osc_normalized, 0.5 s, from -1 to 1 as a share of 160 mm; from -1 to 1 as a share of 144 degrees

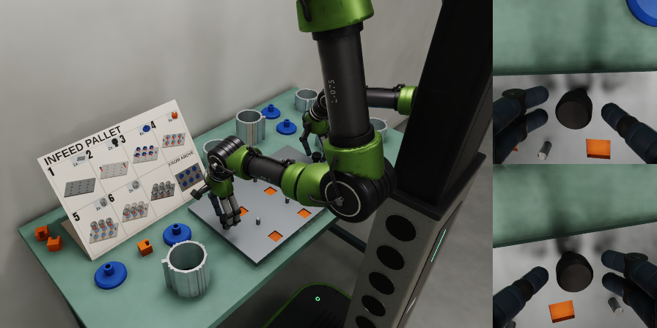R 283 -197 66, -17 1 -98, -98 7 17, 48, tips 0 -33 146, 12 32 146, -12 32 147. L 303 210 66, -17 4 -98, 96 -21 -17, 47, tips 0 33 145, 12 -32 146, -12 -32 147. Base. Camera -265 731 864, 53 -57 -62, -73 -68 0

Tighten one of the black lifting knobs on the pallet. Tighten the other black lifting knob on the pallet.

[0.000, -0.005, -0.015, -0.001, 0.000, -0.015, 0.61, 0.000, 0.056, -0.003, 0.000, -0.066, 0.000, 0.000, -0.070, -0.006, 0.000, 0.003, -0.015, 0.000, 0.000, -0.007, 0.68, 0.000, -0.088, 0.001, 0.000, 0.083, 0.001, 0.000, 0.085, 0.001, 0.000, 0.000, 0.000]
